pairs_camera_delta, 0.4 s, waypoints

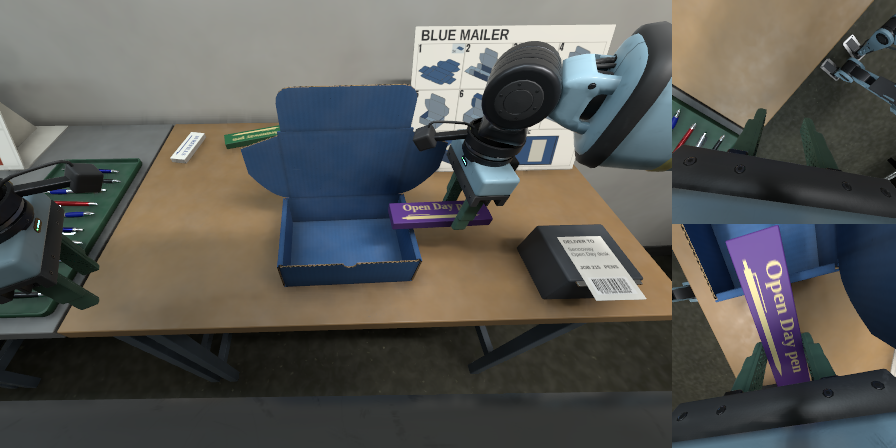R 200 -23 467, 0 61 79, -5 -79 61, 43. L -326 76 360, 0 62 79, 46 70 -55, 44. Base. Head -1 52. Camera 1318, 0 -61 -79

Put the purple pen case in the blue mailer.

R: position x=-161 y=+13 z=-15 rotation rx=-0.1 ry=-0.3 rz=+0.2 grip=-12 | L: position x=+0 y=+0 z=+0 | base forward=+0 left=+0 turn_left=+0.0
